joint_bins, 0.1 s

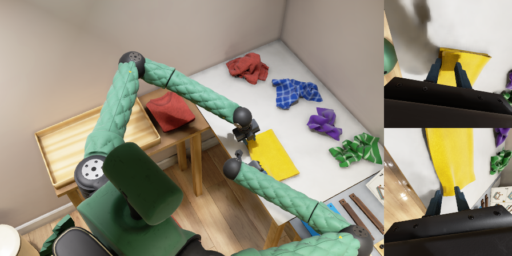R joints 71 32 -98 126 29 -106 27, 636 -59 55, 60 -28 -75, 68 -31 66, 30. L joints 89 39 -109 109 -110 61 -39, 757 96 42, 23 -12 -97, 88 -41 26, 32. Torso joints 686. Base. Camera -148 -445 1620, 40 41 -82, 67 -74 -4

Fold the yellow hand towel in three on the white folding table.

128 128 128 128 128 128 128 69 128 128 128 129 126 128 129 61 128 128 128 128
